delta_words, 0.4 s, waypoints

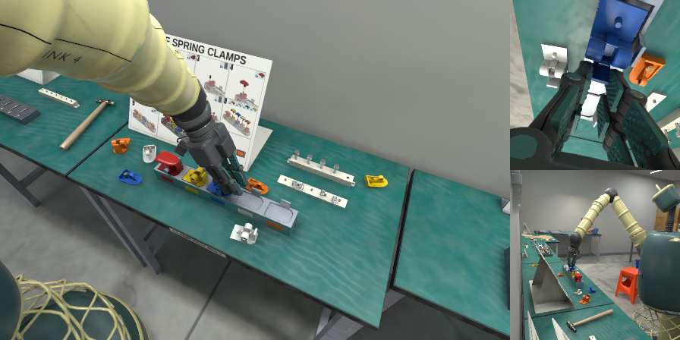R -44 541 406, 38 91 -19, 45 0 90, 17. Base. Camera 637, 1 77 64, 100 -1 0

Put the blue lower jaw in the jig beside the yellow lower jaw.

R right 2 down 5 away 4 tipaway 1 tipleft 2 close 8
